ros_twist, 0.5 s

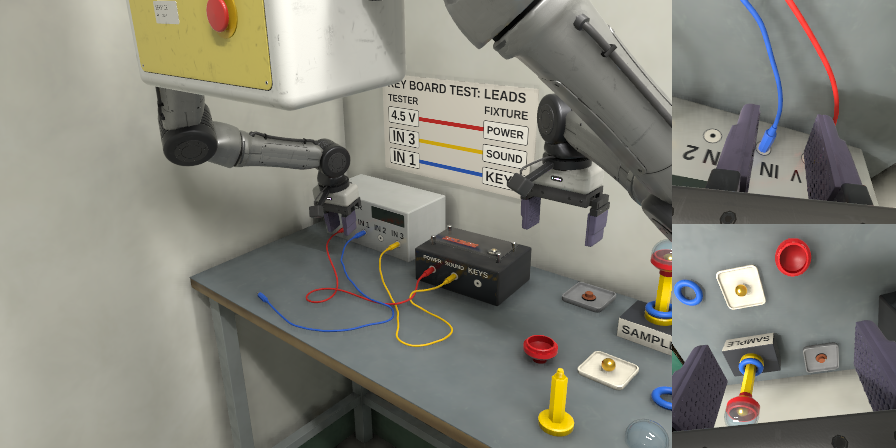R 399 -185 250, 0 0 -100, 0 100 0, 94. L 453 377 85, 15 2 -99, -18 98 -1, 36. Camera -450 -607 655, 62 68 -39, 72 -69 -7

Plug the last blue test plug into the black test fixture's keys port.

right_twist: {linear: {x: 0.000, y: 0.000, z: 0.000}, angular: {x: 0.00, y: 0.00, z: 0.00}}
right_gripper: {position: 0.094}
left_twist: {linear: {x: -0.135, y: -0.019, z: 0.008}, angular: {x: -0.06, y: 0.06, z: 0.67}}
left_gripper: {position: 0.046}
